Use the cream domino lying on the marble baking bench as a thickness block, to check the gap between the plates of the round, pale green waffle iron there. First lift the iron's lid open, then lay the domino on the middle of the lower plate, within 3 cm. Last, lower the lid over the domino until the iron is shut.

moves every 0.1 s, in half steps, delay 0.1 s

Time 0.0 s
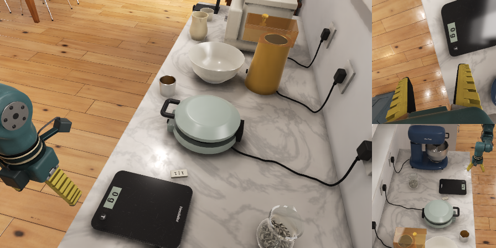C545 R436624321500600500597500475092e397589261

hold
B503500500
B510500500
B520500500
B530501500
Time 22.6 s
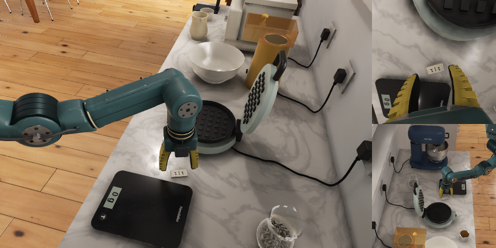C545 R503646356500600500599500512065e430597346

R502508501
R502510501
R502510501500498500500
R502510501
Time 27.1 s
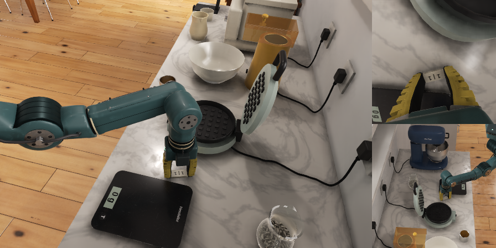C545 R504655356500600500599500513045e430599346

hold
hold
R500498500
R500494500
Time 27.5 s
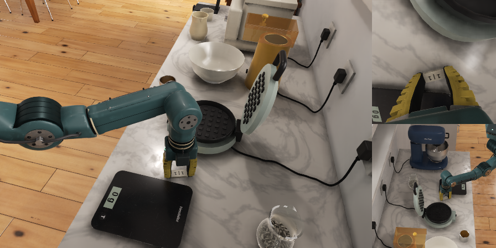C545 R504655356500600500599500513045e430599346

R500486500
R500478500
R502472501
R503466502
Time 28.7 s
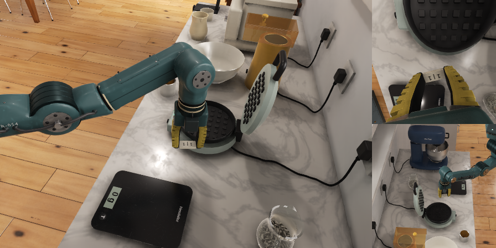C545 R510634368499600500600501502045e438593351

R528482555501520498500
R529488554500520500500
R529492554500520500500
R529498554501518498500
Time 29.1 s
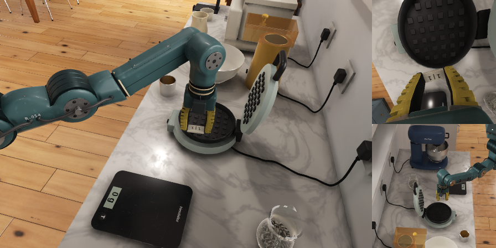C545 R516630380499600499599501486045e446589358

R527502552501514498500
R524506553501510498500
R523510549
R521514545501502498500
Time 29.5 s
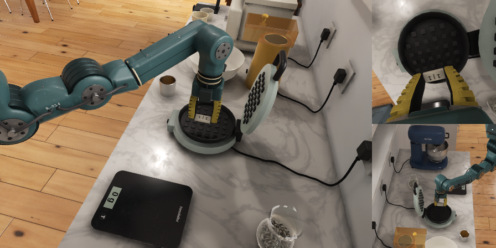C545 R521631391499600499597500477045e452586364

R517520534
R511524524
R506524515
R504518508
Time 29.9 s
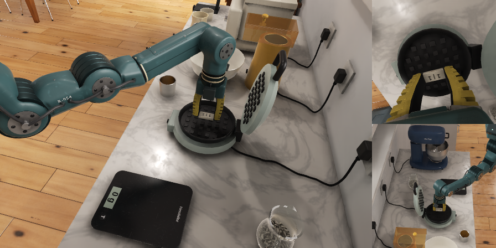C545 R525636398500600500597500476045e456585369

R502516504
R502510501
R500506500
hold
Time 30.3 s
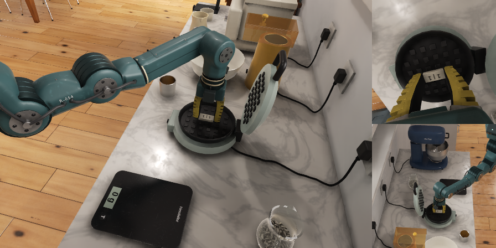C545 R525639399500600500597500476045e456586370

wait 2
R500502500
R502506504
R502508504
R503508505
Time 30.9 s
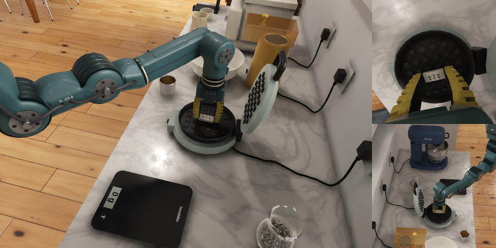C545 R525639399500600500597500476045e456586370

R503508502
R502506501
R501506498
hold
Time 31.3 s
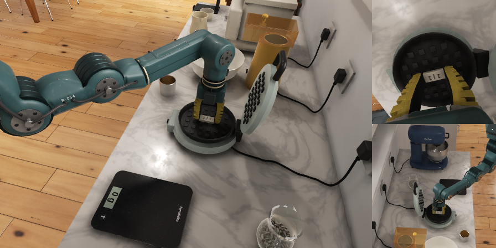C545 R526641400500600500597500476045e457586370

R500504500
R500504500
R500504500
R500504500
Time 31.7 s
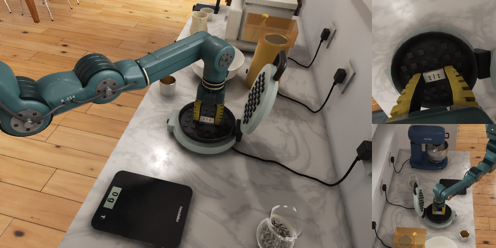C545 R526642400500600500597500476045e457587370

R500506500
R500500500
hold
hold
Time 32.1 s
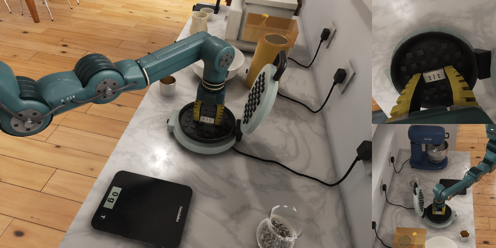C545 R526642400500600500597500476045e457587370

hold
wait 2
R500500500500500500515
R500500500500500500507
hold
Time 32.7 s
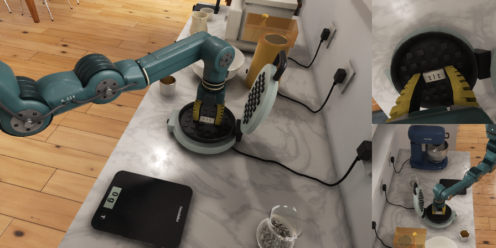C545 R526642400500600500597500476055e457587370

hold
R500500500500500500508
hold
hold
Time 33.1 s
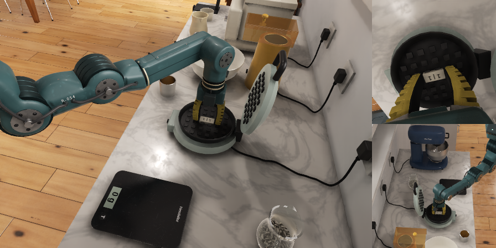C545 R526642400500600500597500476058e457587370

hold
hold
R500496500
R503490500
R502482501
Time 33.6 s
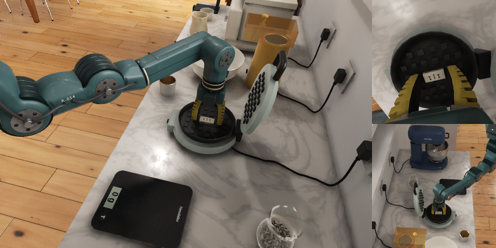C545 R526642400500600500597500476058e457587370

R500474500
R500466500
R503458500
R503454500
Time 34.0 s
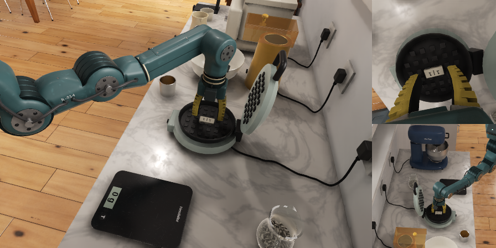C545 R526637400500600500597500476058e457585370

R501456498
R501472498
hold
hold
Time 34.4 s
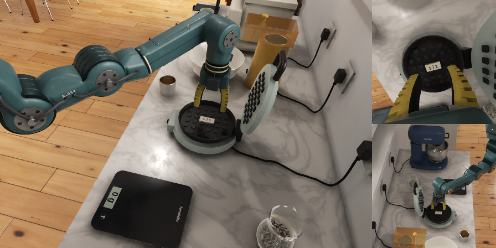C545 R526628400500600500597500476058e458581371

hold
R500496500
R500490500
R503484500
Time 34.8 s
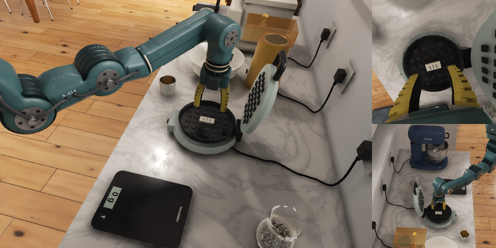C545 R526627400500600500597500476058e458581371

R503482500
R504478498500500497500
R504472498498500496494
R507464498498500493500
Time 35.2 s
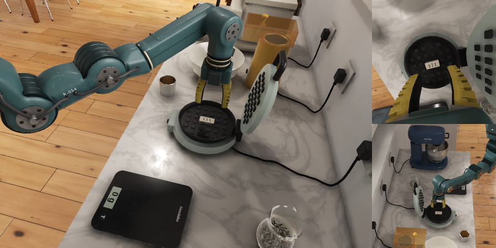C545 R527623399501600500597499476058e459580371

R510458497497500490490
R511452496497500488500
R512446497495500483495
R514442496495500481500
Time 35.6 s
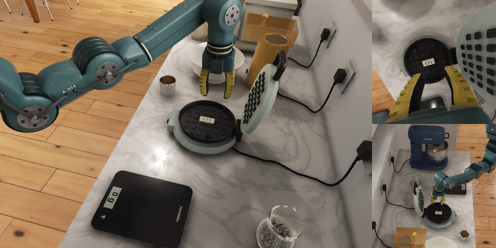C545 R529613399510600498597490476044e458577371

R515440497493500479500
R518440497495500478500
R518440497495500478500
R519442495493500479500
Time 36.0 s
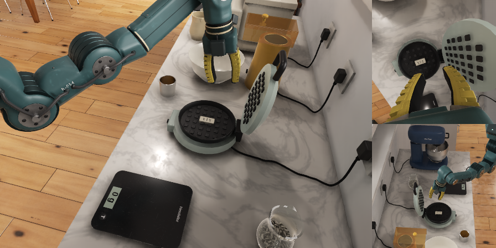C545 R533600398525597494594474477044e457575373

R522442495495500481500
R525442494495500483500
R527444491496500486500
R532446492497500490500
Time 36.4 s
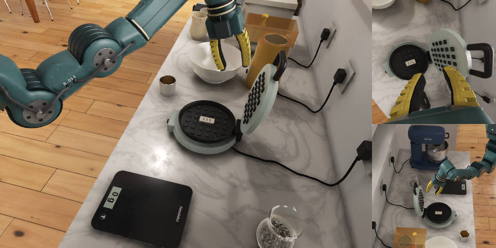C545 R538587397538592491590461478044e457571374

R533448491
R537450491500500497500
R540456491
R546464488
